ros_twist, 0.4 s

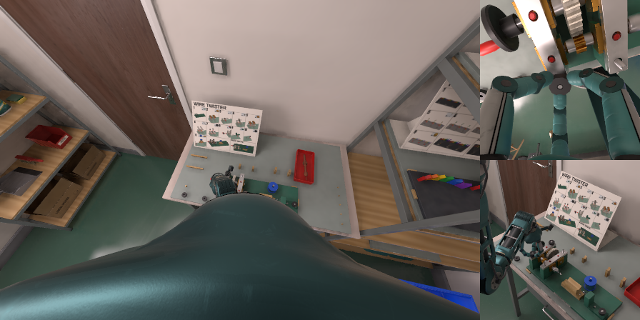R 356 111 123, 0 0 -100, -84 -54 0, 22, tips 0 -19 151, 17 10 152, -17 10 152. Base. Camera 98 4 919, 50 3 -87, 7 -100 0

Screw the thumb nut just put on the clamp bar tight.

twist: {linear: {x: 0.000, y: 0.000, z: 0.000}, angular: {x: 0.01, y: 0.00, z: -0.02}}
gripper: {position: 0.024}
thumb: {thumb_x: 0.000, thumb_y: -0.059, thumb_z: 0.032}
index: {index_x: 0.078, index_y: 0.044, index_z: 0.053}
middle: {middle_x: -0.076, middle_y: 0.044, middle_z: 0.053}
cmd_vel: {linear: {x: 0.000, y: 0.000}, angular: {z: 0.000}}
